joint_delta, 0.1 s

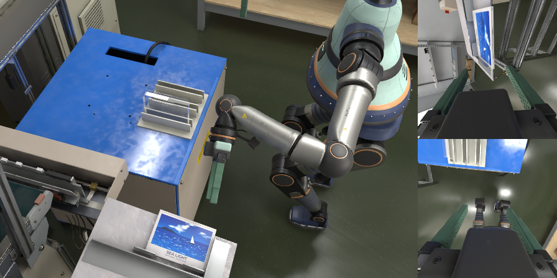R joints 118 -11 -74 52 -73 114 -109, 403 81 414, 0 0 -100, 0 -100 0, 80. L joints 30 85 -29 106 31 -110 22, 343 644 245, -7 83 -55, 22 -52 -82, 80. Torso joints 255. Camera 242 1137 1172, 14 -58 -81, -96 -28 4

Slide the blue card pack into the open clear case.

R500500500500500500500500 L512455461509392492493500
